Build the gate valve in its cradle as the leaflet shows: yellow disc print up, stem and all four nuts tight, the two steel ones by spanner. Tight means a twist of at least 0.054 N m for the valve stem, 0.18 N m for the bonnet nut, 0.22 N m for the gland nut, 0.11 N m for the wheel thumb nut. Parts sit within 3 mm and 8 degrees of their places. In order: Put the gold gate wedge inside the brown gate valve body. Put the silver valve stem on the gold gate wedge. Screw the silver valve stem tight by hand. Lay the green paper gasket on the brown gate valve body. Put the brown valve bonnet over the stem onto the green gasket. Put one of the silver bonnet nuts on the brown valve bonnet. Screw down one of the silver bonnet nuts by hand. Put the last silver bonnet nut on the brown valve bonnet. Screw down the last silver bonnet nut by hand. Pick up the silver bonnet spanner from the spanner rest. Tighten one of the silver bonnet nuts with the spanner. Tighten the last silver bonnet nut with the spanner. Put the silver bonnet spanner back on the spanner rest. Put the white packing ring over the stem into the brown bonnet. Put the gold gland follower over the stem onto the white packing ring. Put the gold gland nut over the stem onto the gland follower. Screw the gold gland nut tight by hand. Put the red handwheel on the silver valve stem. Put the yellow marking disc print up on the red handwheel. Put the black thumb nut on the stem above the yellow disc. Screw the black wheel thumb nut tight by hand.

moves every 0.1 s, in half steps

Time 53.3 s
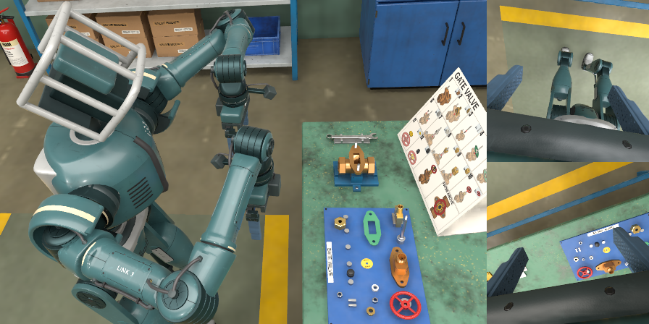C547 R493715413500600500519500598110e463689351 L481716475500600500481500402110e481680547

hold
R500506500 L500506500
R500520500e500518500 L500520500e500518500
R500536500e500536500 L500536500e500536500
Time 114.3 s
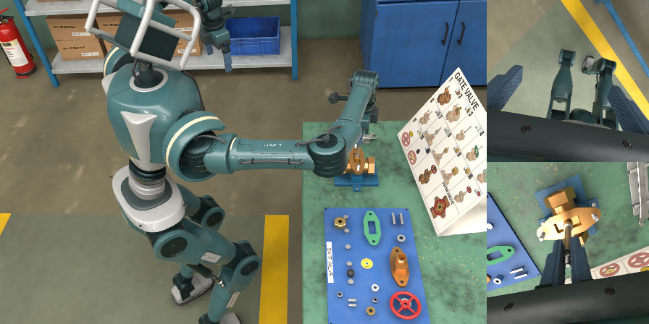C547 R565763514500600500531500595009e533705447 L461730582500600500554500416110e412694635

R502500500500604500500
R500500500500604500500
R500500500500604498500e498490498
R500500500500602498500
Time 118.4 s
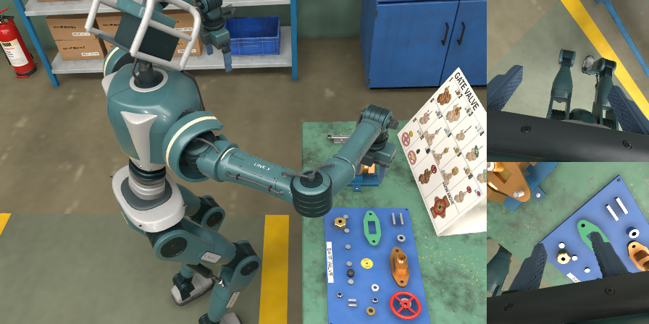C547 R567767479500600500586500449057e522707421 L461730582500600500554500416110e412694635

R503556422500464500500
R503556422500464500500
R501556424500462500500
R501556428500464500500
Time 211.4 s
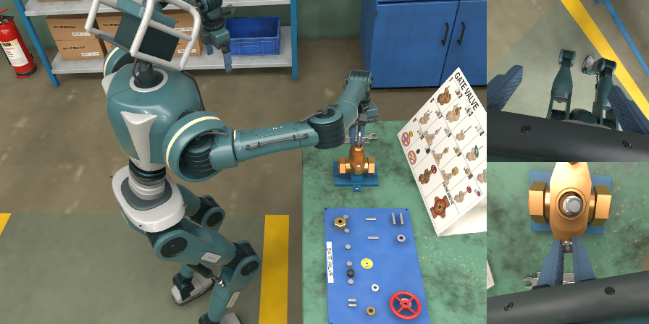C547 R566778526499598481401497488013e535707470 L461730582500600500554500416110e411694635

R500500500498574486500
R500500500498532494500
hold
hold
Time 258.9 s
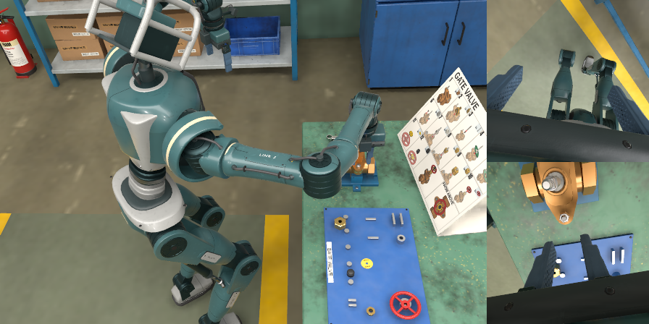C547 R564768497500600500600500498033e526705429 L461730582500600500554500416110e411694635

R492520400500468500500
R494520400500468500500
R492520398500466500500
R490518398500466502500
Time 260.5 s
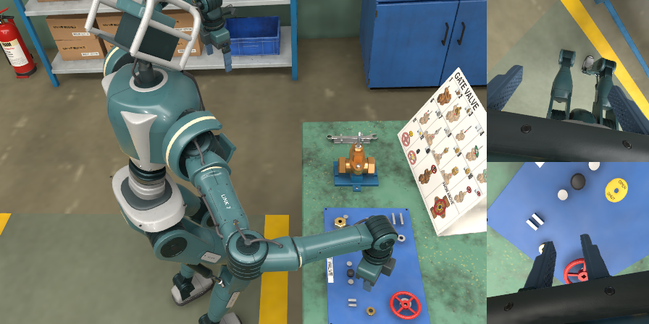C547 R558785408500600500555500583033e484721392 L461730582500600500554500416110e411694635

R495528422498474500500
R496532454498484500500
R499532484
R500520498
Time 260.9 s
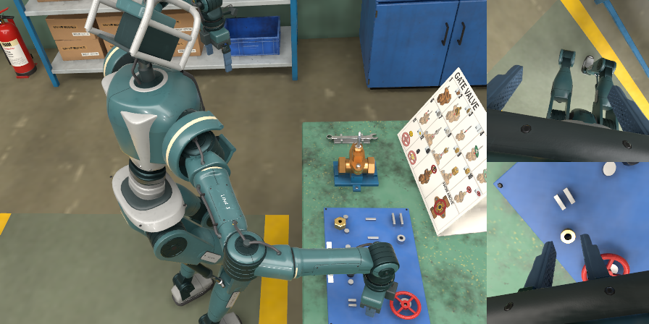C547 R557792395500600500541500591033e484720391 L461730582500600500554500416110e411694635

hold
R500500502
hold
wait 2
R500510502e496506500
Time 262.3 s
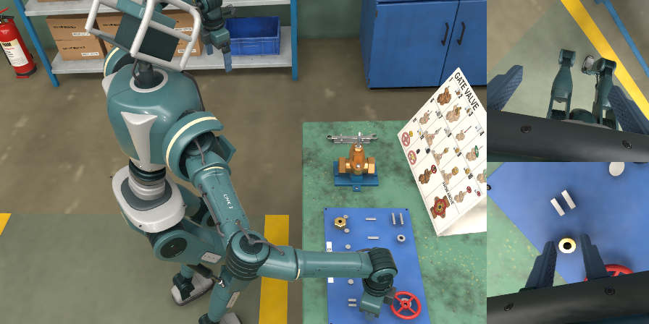C547 R557797395500600500541500591027e485721392 L461730582500600500554500416110e411694635

hold
hold
R500498500
R500488500
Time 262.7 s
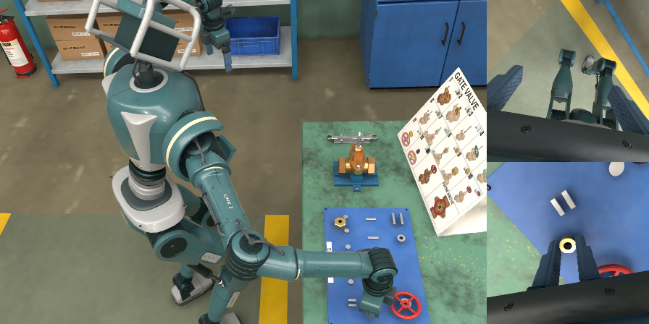C547 R557797395500600500541500591020e485721392 L461730582500600500554500416110e411694635

R500476500
R500472500
R498476500
R498486500
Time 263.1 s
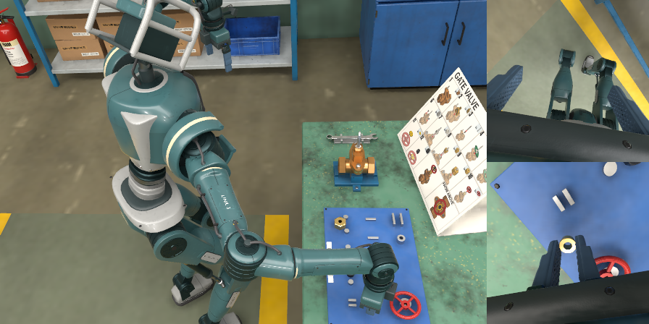C547 R557792395500600500541500591020e484721391 L461730582500600500554500416110e411694635

R500496500
hold
hold
R502484506
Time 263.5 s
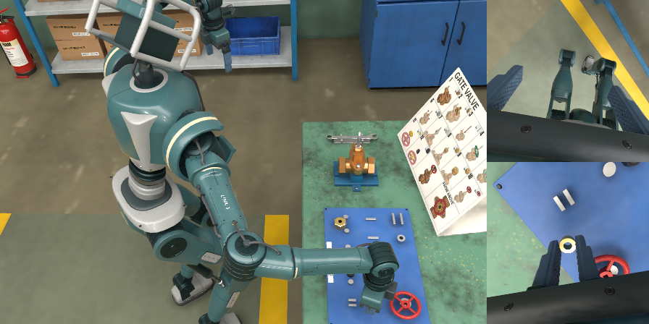C547 R557791395500600500541500591020e483721391 L461730582500600500554500416110e411694635

R503466518
R502462548e498502500
R503468580e510500504
R508468598e520498507
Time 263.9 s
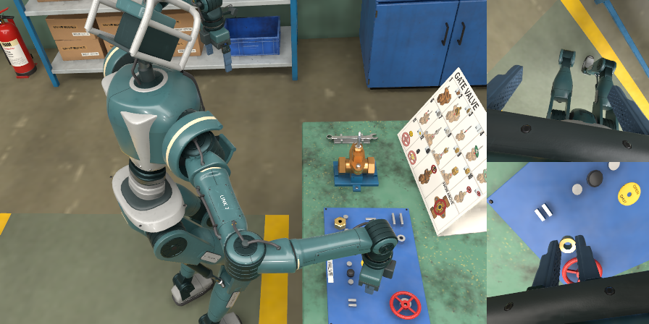C547 R557783408500600499541501591020e484721392 L461730582500600500554500416110e411694635

R510464602
R510464602
R508464600
R508464598
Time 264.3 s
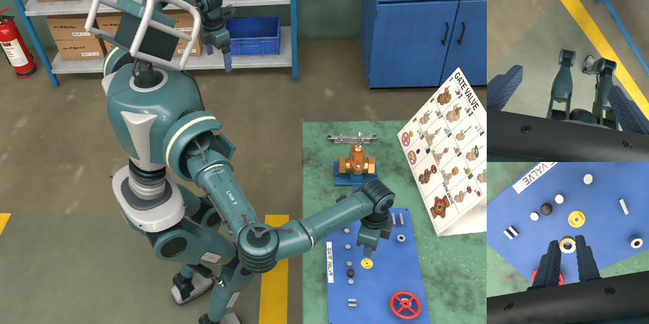C547 R559775429500600499541501591020e491718394 L461730582500600500554500416110e411694635

R508464600
R508464600
R508462598
R508464600
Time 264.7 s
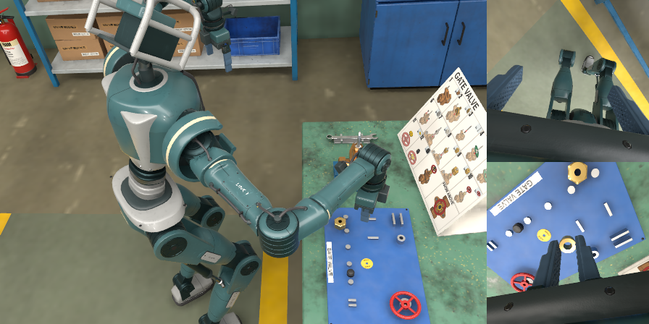C547 R560767451500600499541501591020e502714401 L461730582500600500554500416110e411694635

R510464600
R508464600
R508464602e554468554
R510464602e554464562
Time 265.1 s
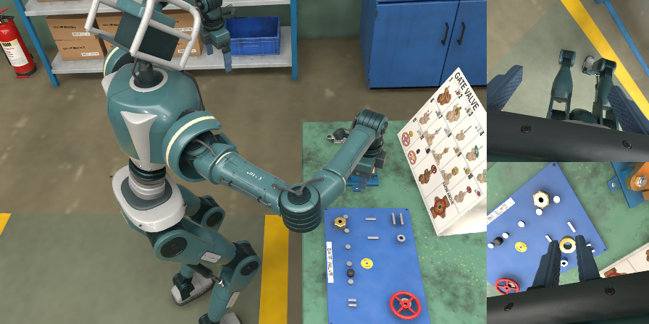C547 R562760473500600499541501591020e515709412 L461730582500600500554500416110e411693635

R512462602e553462570
R512464602e549468574
R512462602
R512462600
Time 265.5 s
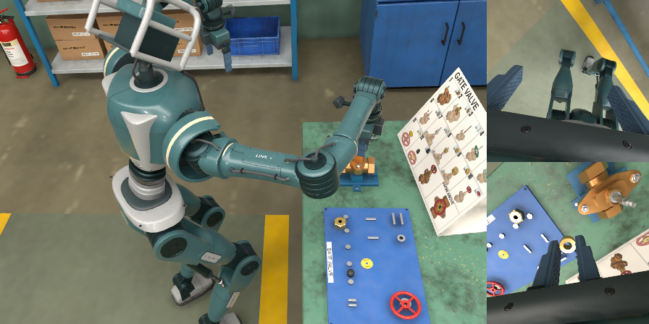C547 R564751495500600499541501591020e526701428 L461730582500600500554500416110e411694635

R512466598
R507474592
R505484582
R502506550
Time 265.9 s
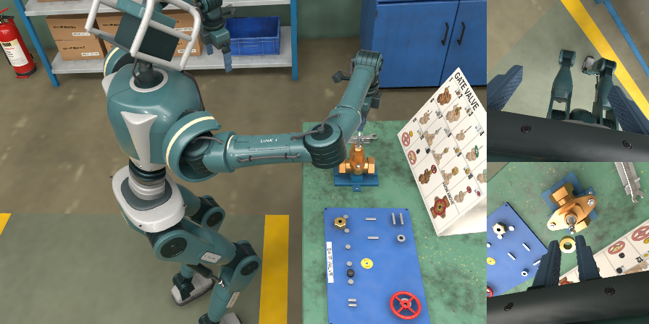C547 R565747514500600499541501591020e531697446 L461730582500600500554500416110e412694635

R501528518
R502536500
R502532496
hold
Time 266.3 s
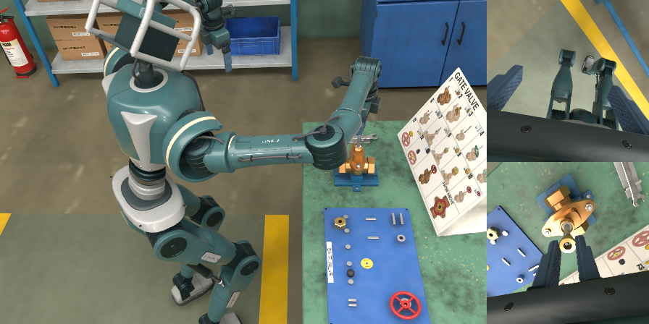C547 R565753514500600500541500591020e532699447 L461730582500600500554500416110e411694635

R500506498
hold
R500500500
R500502500
R500512500
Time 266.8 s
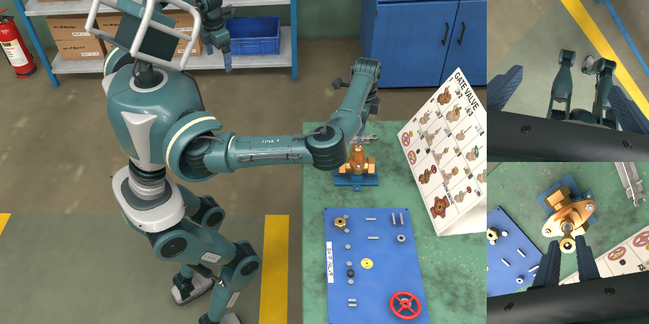C547 R565754514500600500541500591020e532700447 L461730582500600500554500416110e411694635

R500528500
R500540498e502508500
R500544498
R500540498
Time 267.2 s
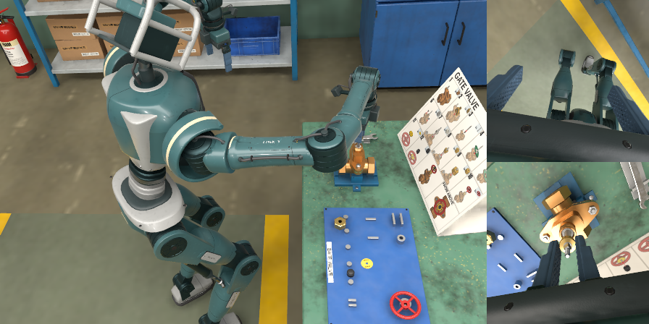C547 R565761514500600500541500591020e533702447 L461730582500600500554500416110e411694635

R498532500
R500518500
R500510500
R500504500
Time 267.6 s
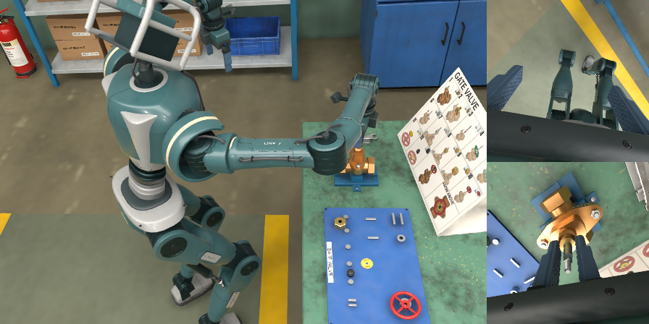C547 R565766514500600500541500591020e533704447 L461730582500600500554500416110e411694635

hold
hold
R500500500500500500515
R500500500500500500513
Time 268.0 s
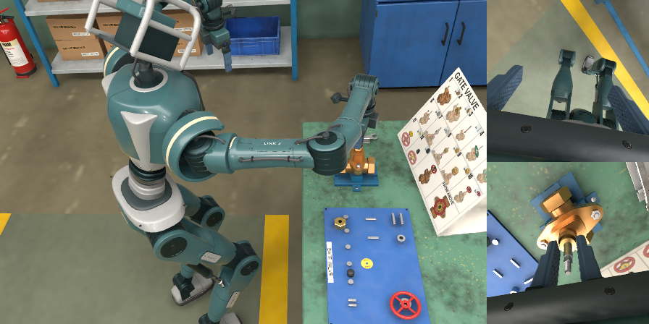C547 R565767514500600500541500591027e533704447 L461730582500600500554500416110e411694635

hold
hold
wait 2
R500480500500506500500
R500458500500512500500
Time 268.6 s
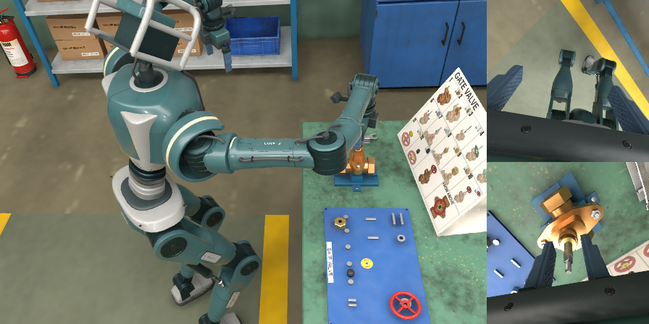C547 R565765514500600500543500590033e533703447 L461730582500600500554500416110e411694635

R498434498500522500500
R496424496500532500500
R493432482500536500500
R489452470500534500500
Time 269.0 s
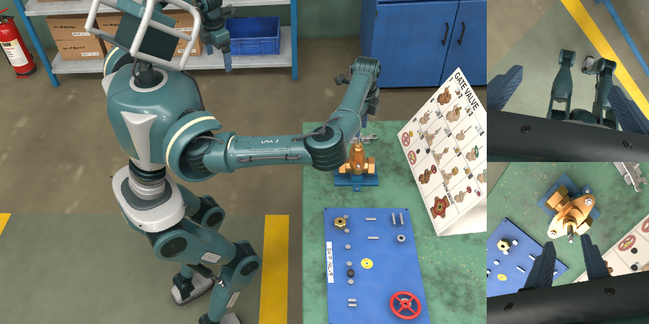C547 R564750513500600500561500580033e531698445 L461730582500600500554500416110e411694635

R491474470500524500500
R491490478500514500514
R489502474500514500500
R485510463500518500500
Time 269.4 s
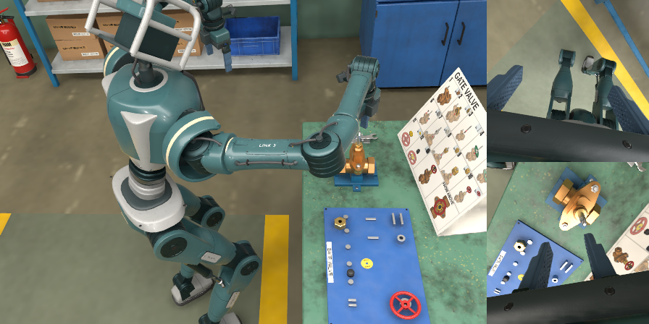C547 R562747507500600500572500570046e529698439 L461730582500600500554500416110e411694635

R480526449500526500500e480508449
R478540441500534500500
R478552439500536500500
R478560437498536502500
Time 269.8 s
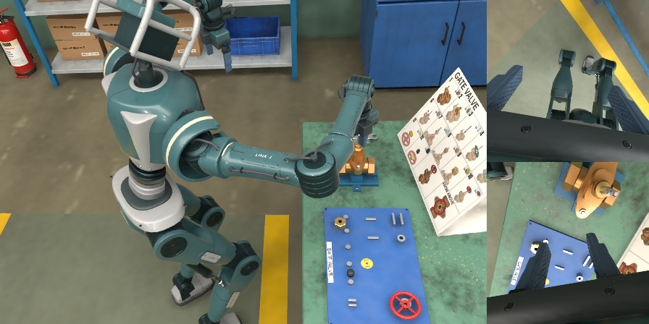C547 R558755494501600500586499551047e525701427 L461730582500600500554500416110e411694635

R478562437500538502500
R476560437500538500500
R474562437500536500500
R476562439500536500500
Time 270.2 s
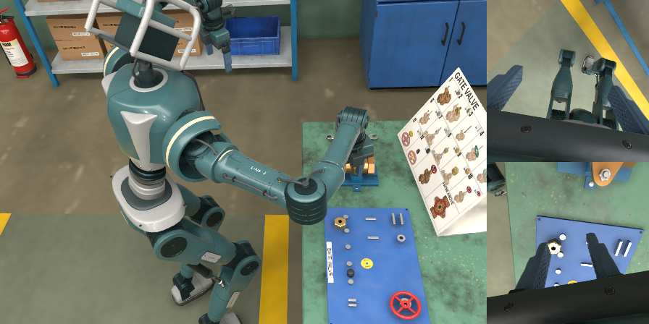C547 R553769481500600500597500525047e517708415 L461730582500600500554500416110e411694635

R476564439500538500500
R474564441500538500500
R476564445500534500500
R480564451500530500500
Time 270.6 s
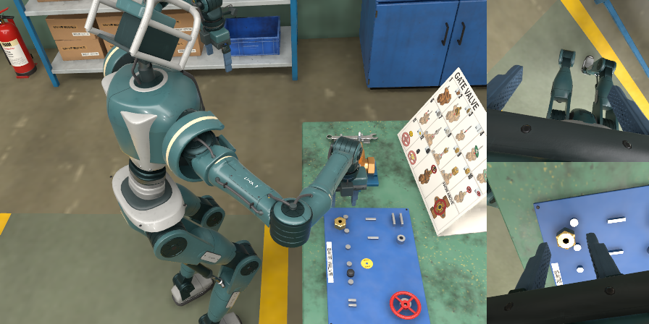C547 R548783468500600500600500498047e508714405 L461730582500600500554500416110e411694635

R489556470500518500500
R496542492
R498522500
R500508500500500500500
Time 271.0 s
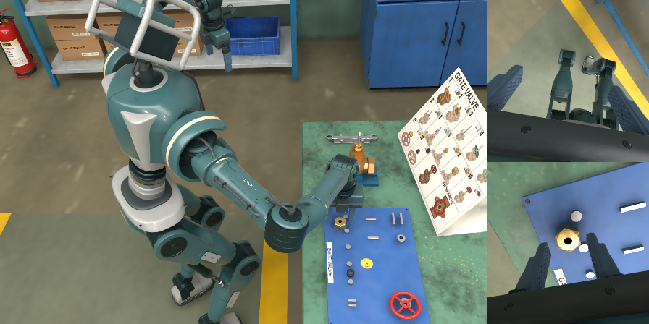C547 R546792464500600500599500490047e506715404 L461730582500600500554500416110e411694635

hold
hold
R500510502
R502520502
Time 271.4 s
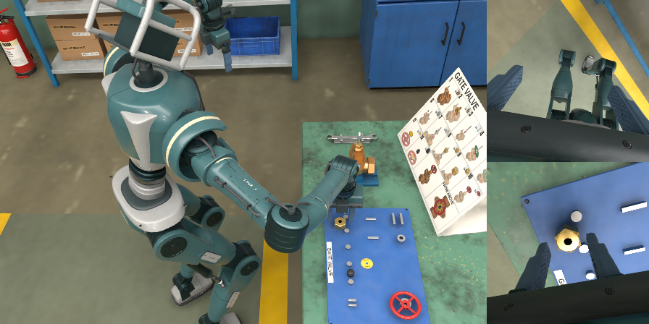C547 R546793464500600500599500490047e507715404 L461730582500600500554500416110e411694635

R502524500
R502520500
hold
hold
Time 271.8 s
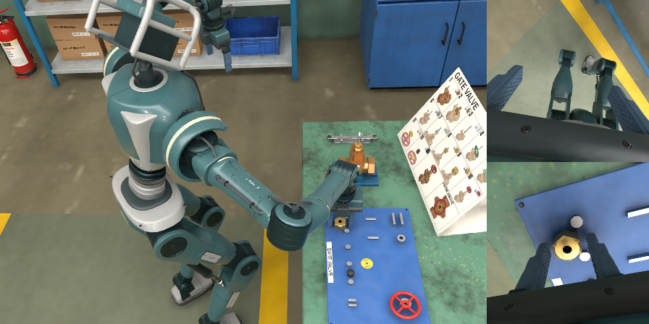C547 R547797464500600500599500490047e508715405 L461730582500600500554500416110e411694635

R500500500
R500500500500500500460
R500500500500500500460
R500500500500500500460
R500500500500500500462
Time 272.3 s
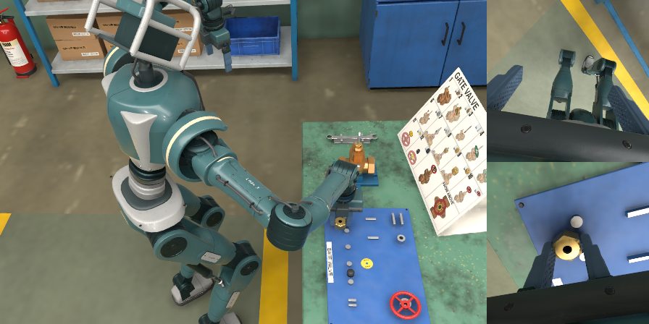C547 R547797464500600500599500490032e508715405 L461730582500600500554500416110e411694635

hold
hold
R500492500
R500478500
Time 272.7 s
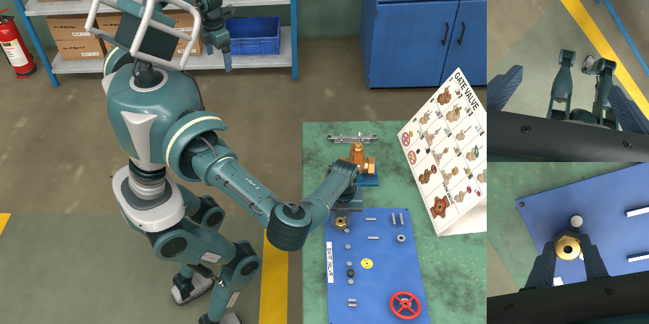C547 R547796464500600500599500490032e508715405 L461730582500600500554500416110e411694635

R500470502
R500472502
R500482500
R500492500
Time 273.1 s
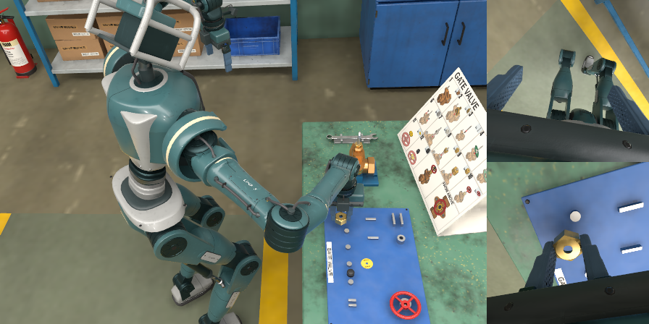C547 R547791464500600500599500490032e507715404 L461730582500600500554500416110e411694635

hold
hold
hold
R500482502500494500500
R502466506500486500500
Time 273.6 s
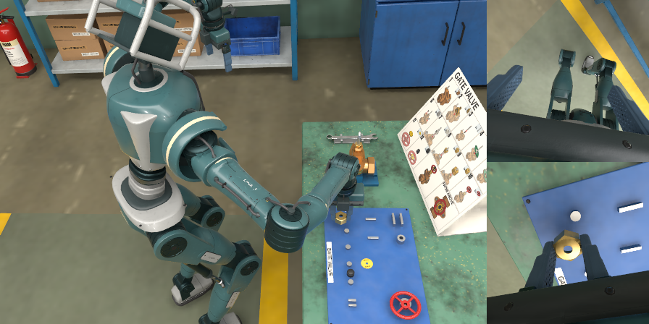C547 R547789465500600500600500491032e506715404 L461730582500600500554500416110e411694635

R507460518500476500500
R511462530500468500500
R515464535500464500500
R515464533498464500500e527482525 Le500500500
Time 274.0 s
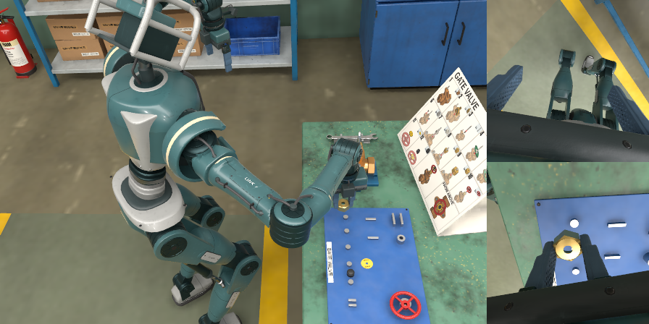C547 R549781470500600500599500513032e510713407 L461730582500600500554500416110e411694635

R513464536500464500500
R513462536500464500500
R513464536500464500500
R511462536500464500500
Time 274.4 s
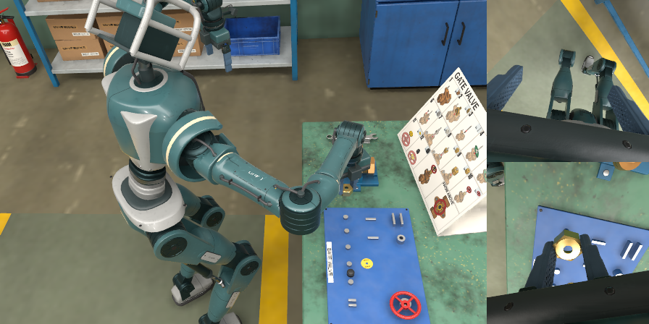C547 R551773478500600500592500540032e515710412 L461730582500600500554500416110e411694635

R511462536500464500500
R513462536500464500500
R515464535500464500500
R515464537500464500500
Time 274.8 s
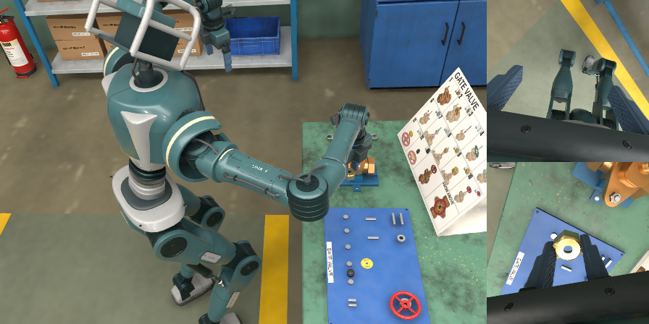C547 R554765485500600500578500563032e520706418 L461730582500600500554500416110e411694635

R515464537500464500500
R513464536500464500500
R513462536500464500500e517476533
R513462536500464500500e515474533
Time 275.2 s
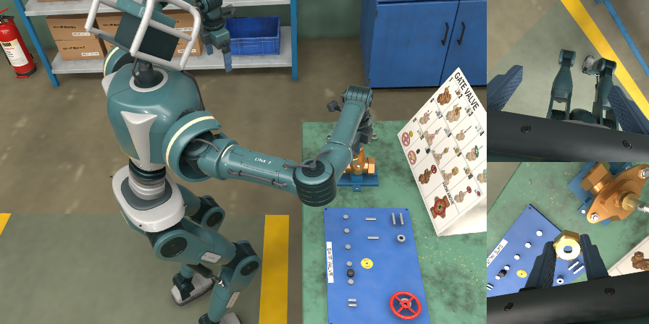C547 R557757493500600500557500582032e524702426 L461730582500600500554500416110e411694635

R515462535500466500500
R515464535500466500500
R515470537500464500500
R515476541500464500500
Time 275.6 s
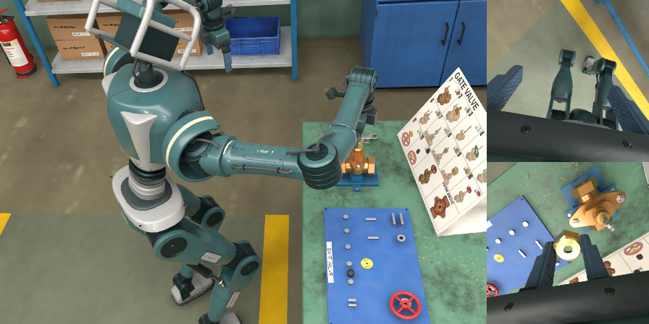C547 R560749501500600500534500594032e528698434 L461730582500600500554500416110e411694635

R516486545500464498500
R516494545500464498500
R518502543500466500500
R515510539500470500500
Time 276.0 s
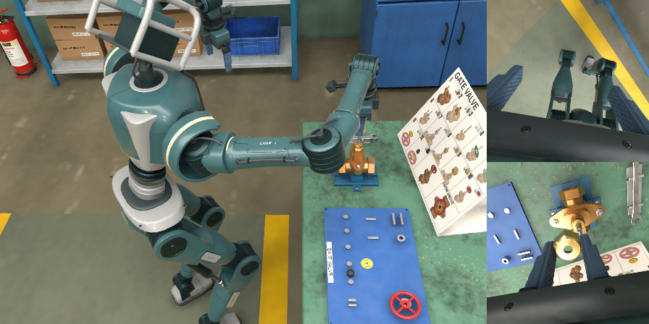C547 R564748511500600500507500600032e531697444 L461730582500600500554500416110e411694635

R511524526500482500500
R504532508
R502534500
R500530498
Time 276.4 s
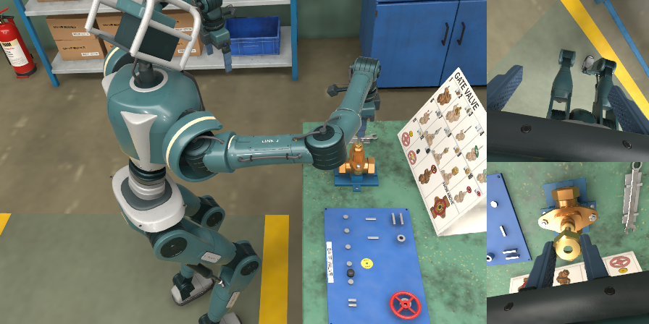C547 R565754514500600500499500600032e532700447 L461730582500600500554500416110e411694635

R498518500
hold
hold
R500516500
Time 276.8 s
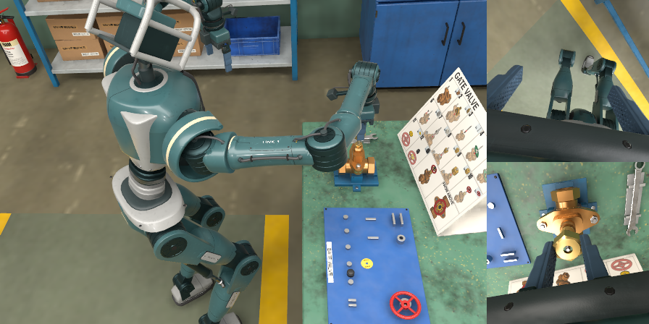C547 R565756514500600500499500600032e532701447 L461730582500600500554500416110e411694635

R500536500e500504498
R500544498500498500500e502510500
R500536500
R500524500
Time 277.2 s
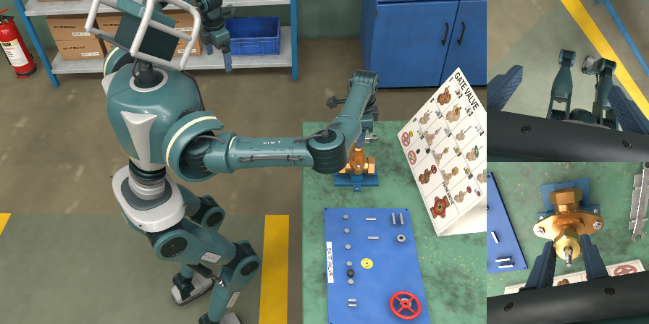C547 R565764514500600500499500600032e533703447 L461730582500600500554500416110e411694635

R500512502
hold
hold
hold
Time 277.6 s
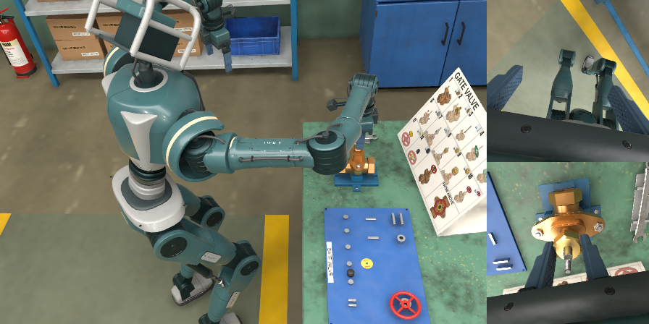C547 R565766514500600500499500600032e533703447 L461730582500600500554500416110e411694635

R498500502502544500500
R498500502502590500500
R498500502500606500500
R500500502500606500500e500492504
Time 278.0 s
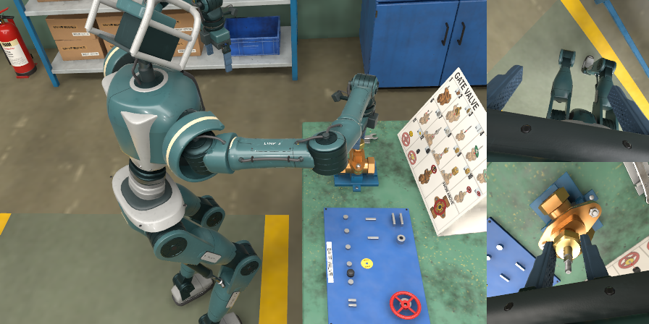C547 R565766514500600500557500582032e533704447 L461730582500600500554500416110e411694635

R500500502500606500500
R500500502500606500500
R500500502500608500500
R500500502500608500500e500490506
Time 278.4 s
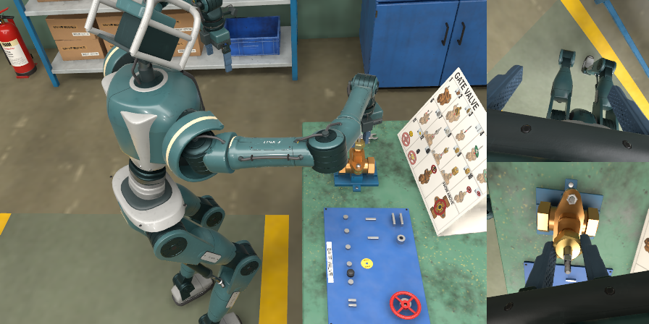C547 R565766514500600500599500516032e533702447 L461730582500600500554500416110e411694635

R500500502500606500500
R500500502500606500500
R500500502500608500500
R500500502500608500500e498490502
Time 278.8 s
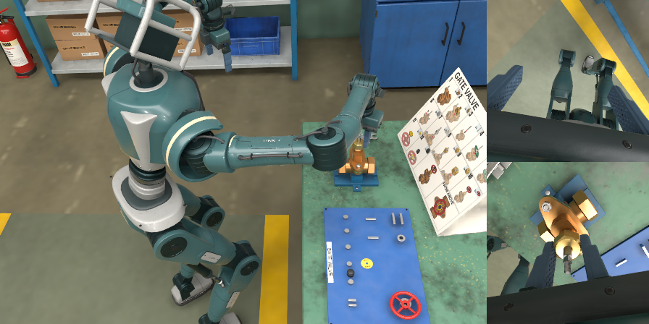C547 R566766515500600500580500440032e533701447 L461730582500600500554500416110e411694635

R500500502500606500500
R500500502500606500500
R500500502500608500500
R500500500500608500500
